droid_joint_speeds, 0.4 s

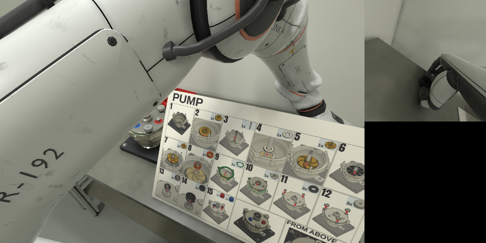R joints 39 59 66 -66 56 84, 574 -576 859, -1 -5 -100, -26 -97 5, 19, tips 24 38 155, 24 95 157, 9 61 94, -14 58 84, -30 57 76. Torso joints 586. Camera 136 -216 1321, 76 17 -63, 18 -98 -5

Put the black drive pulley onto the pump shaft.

[0.00, -0.04, 0.02, 0.01, 0.01, -0.03, 0.97, 0.000, 0.000, 0.000, 0.000, 0.000, 0.000, 0.000, 0.003, -0.007, -0.002, 0.002, -0.006, -0.002, 0.003, -0.007, 0.000]
